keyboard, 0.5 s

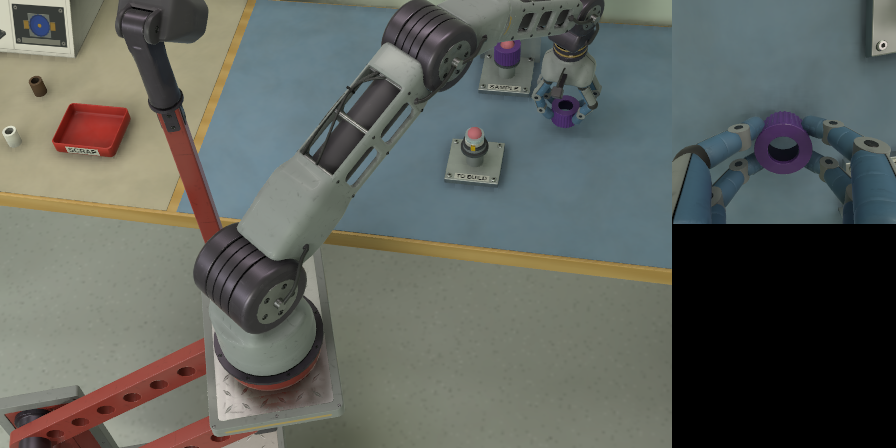R 254 1529 1368, 0 100 0, -93 0 36, 33, tips 19 -25 146, 18 24 146, -18 23 146, -18 -24 146. Base. Camera 2412, -9 80 59, 99 11 0

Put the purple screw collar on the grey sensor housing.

> a93 r66 s42 q29 x15 thumb 1 -1 1 index 0 1 1 middle 0 1 1 ring 0 -1 1
